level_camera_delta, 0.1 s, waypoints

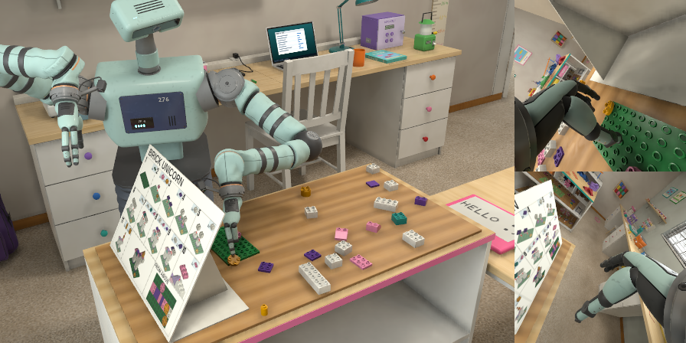R -426 465 1055, 0 100 -3, 15 -3 -99, 81, tips 13 -10 103, 18 89 104, 3 89 105. L -94 745 1085, 1 100 -8, -12 8 99, 48, tips 13 2 103, 13 -81 104, 5 -36 62. Base. Camera 797, -2 45 89, 100 4 0

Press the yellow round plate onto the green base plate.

R501501500t500500500 L500499501501500500499t500499501i500500500m500500501 B501500500
